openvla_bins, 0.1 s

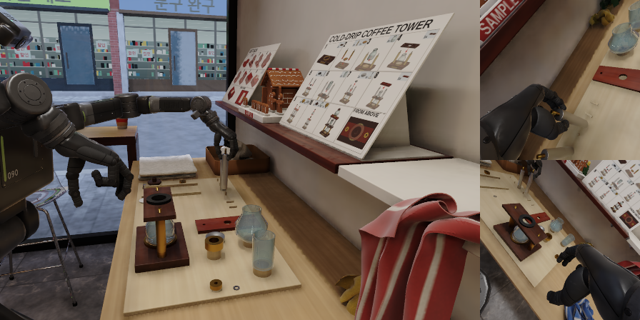R -279 71 638, -2 96 28, 82 -14 55, 63, tips 15 8 125, 24 85 126, 6 86 126, -10 40 66, -22 39 59. L -57 -13 1253, -2 96 27, -96 -9 25, 18, tips 15 -30 124, 24 -62 125, 6 -62 126, -10 -40 59, -21 -40 54. Base. Camera 1281, 2 -96 -27

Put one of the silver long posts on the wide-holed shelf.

128 128 128 128 128 128 167 128 128 128 128 128 128 128 128 128 128 128 128 128 128 128 127 128 105 128 118 125 6 128 128 128 128 128 128 128 128 128 128 128 127 128 128 128 128 128 128
